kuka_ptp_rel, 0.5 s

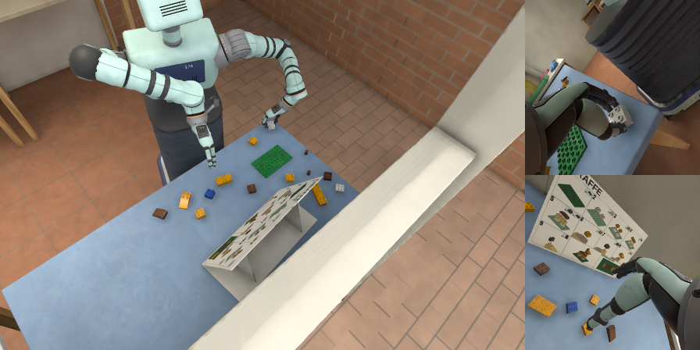R joints 142 41 -110 113 -116 71 -97, 484 3 246, 0 0 -100, 100 0 0, 81, tips 13 -10 103, 18 89 104, 3 89 105. L joints -22 56 21 129 127 -100 -43, 247 344 24, 0 0 -100, -3 100 0, 25, tips 11 -19 104, 21 -56 105, 5 -58 106. Torso joints 179. Camera 1169 -124 1156, -50 24 -83, 36 93 6

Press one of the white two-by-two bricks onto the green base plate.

R: PTP_REL {A1 -0.47, A2 -0.24, A3 -0.14, A4 -0.20, A5 -0.23, A6 -0.24, A7 0.19}
L: PTP_REL {A1 2.57, A2 5.22, A3 2.62, A4 1.32, A5 4.26, A6 1.38, A7 6.28}
L: GRIP(10.2)
L: SET_thumb({thumb_x 1.6, thumb_y -0.8, thumb_z -0.9})
L: SET_middle({middle_x -0.4, middle_y 1.0, middle_z -1.3})
SET_torso({t1 1.9})
